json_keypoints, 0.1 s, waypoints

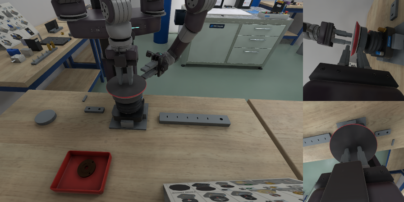R 412 -27 201, 0 0 -100, -34 -94 0, 26. L 350 62 179, 56 -83 1, 1 0 -100, 24. Base. Camera 851 -71 499, -69 23 -68, 30 95 2
{"right": {"points": [411.7, -27.3, 320.8, 419.6, -5.9, 200.8, 404.0, -48.9, 200.8]}, "left": {"points": [282.5, 161.2, 178.7, 350.3, 62.0, 157.3, 350.1, 62.1, 201.6]}, "base": [0.0, 0.0, 0.000]}

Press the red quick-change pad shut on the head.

{"right": {"points": [411.8, -27.8, 324.0, 420.0, -5.7, 204.1, 404.2, -48.6, 203.8]}, "left": {"points": [286.0, 156.3, 178.2, 354.0, 57.4, 156.5, 353.7, 57.3, 200.8]}, "base": [-0.1, 0.0, 0.000]}
